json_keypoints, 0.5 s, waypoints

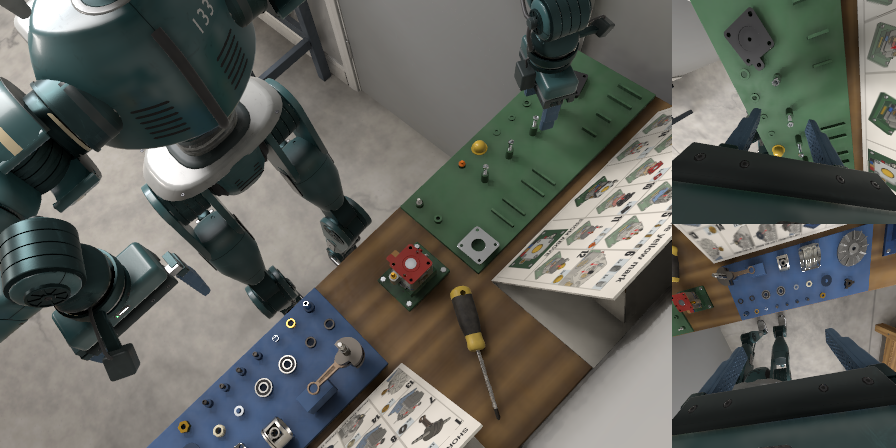R 348 -229 298, 0 0 -100, 0 -100 0, 110. L 403 415 74, 0 -1 -100, 85 -52 0, 63. Base. Camera 692 -94 888, -42 14 -89, 66 72 -20
{"right": {"points": [347.9, -229.6, 417.8, 347.9, -164.4, 297.9, 347.8, -294.4, 297.7]}, "left": {"points": [403.2, 415.4, 193.8, 438.5, 393.2, 73.9, 367.8, 436.1, 73.7]}, "base": [0.0, 0.0, 0.000]}

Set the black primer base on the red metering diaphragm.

{"right": {"points": [346.9, -228.6, 418.4, 347.0, -163.5, 298.4, 346.9, -293.5, 298.3]}, "left": {"points": [393.4, 505.3, 178.0, 433.9, 511.0, 57.9, 352.0, 499.0, 58.2]}, "base": [-0.4, 0.1, 0.000]}
